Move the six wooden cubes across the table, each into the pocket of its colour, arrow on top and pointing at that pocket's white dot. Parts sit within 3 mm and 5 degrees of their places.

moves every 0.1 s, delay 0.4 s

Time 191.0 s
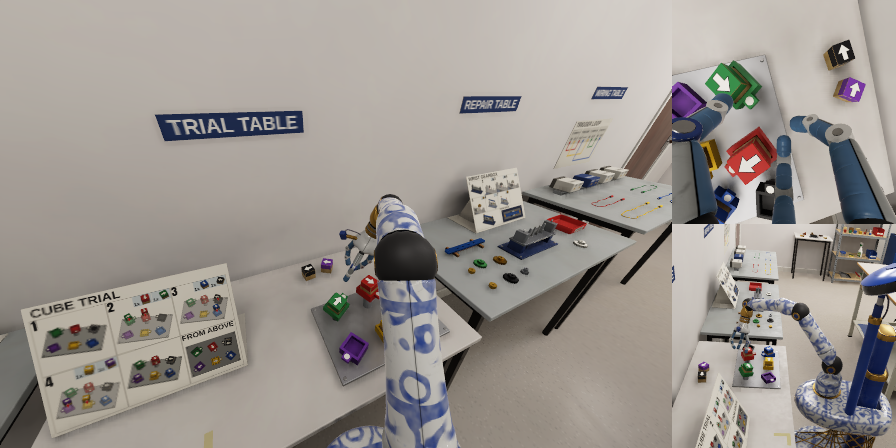C530 R511630402460592504532510594053t500430647i514508646m486508646e526559320

R471513525503519498500
R471515525503519499500
R472518524504518499500
R474520523505517499500
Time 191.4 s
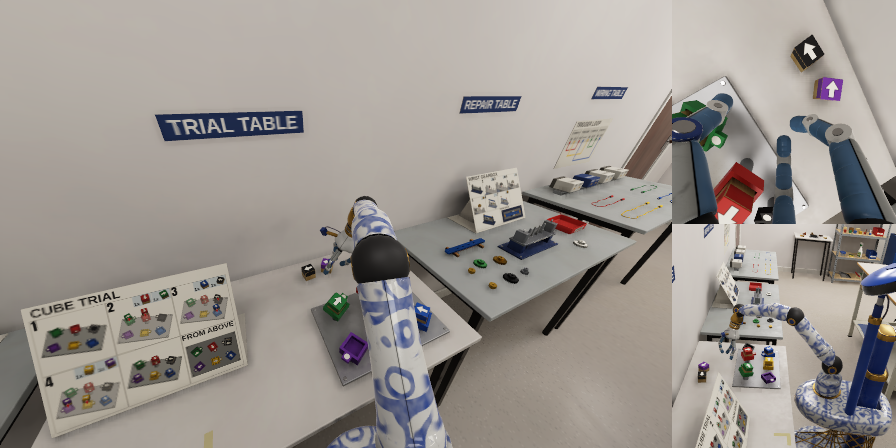C530 R498635413468593515556506582053t500430647i514508646m486508646e518563324

R478522519504514500500
R484522515503509500500
R491517509502504500500
R496510504
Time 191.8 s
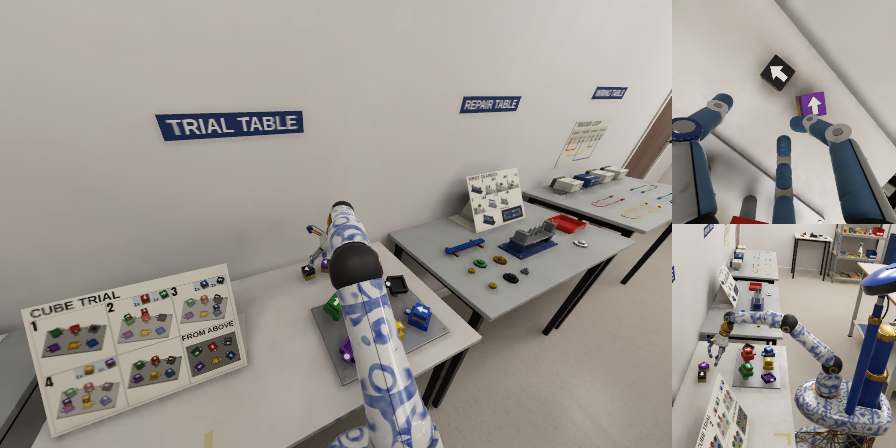C530 R486641424475593526577503564053t500430647i514508646m486508646e508571328

R499504501
hold
hold
hold
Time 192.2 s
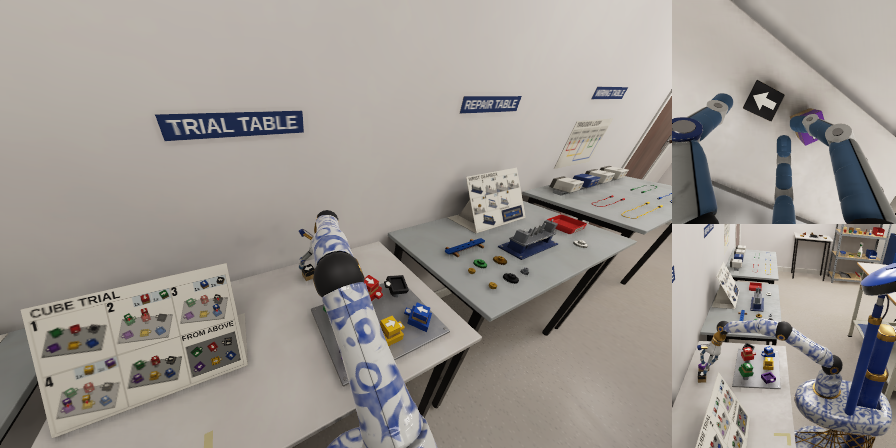C530 R478649430480592533585500552053t500430647i514508646m486508646e502578331

R496509501
R492518503
R492521505500499500500
R494519505e494515506
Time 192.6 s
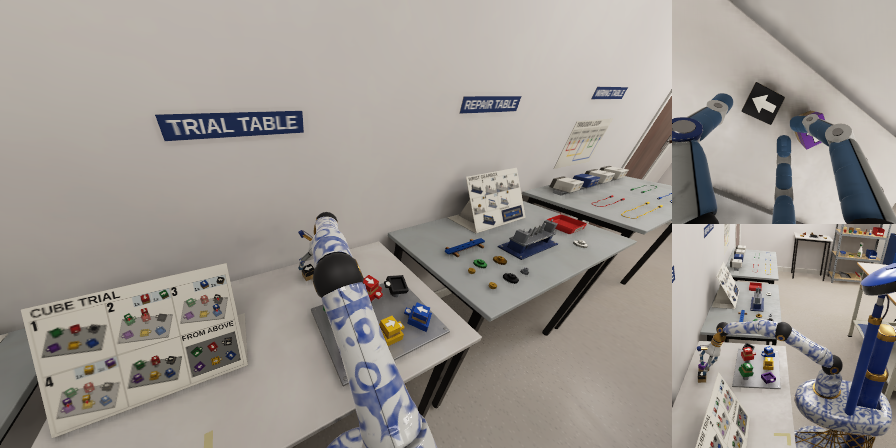C530 R478650431479592533585500552053t500430647i514508646m486508646e502578331

R496515504
R497510503
R499505501
hold
